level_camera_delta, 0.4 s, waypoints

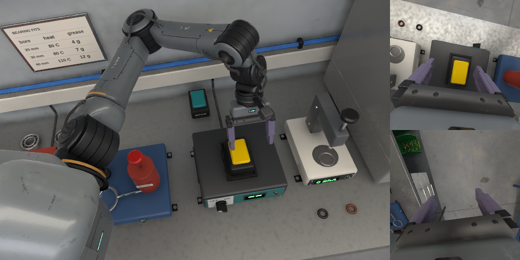R 47 536 -287, 13 99 4, 14 3 -99, 94. L 94 704 411, 6 91 -42, -99 0 -14, 94. Base. Camera 1818, -7 84 54, 100 8 0

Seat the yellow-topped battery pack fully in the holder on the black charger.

R500500500 L503495500500500500500 B500500500
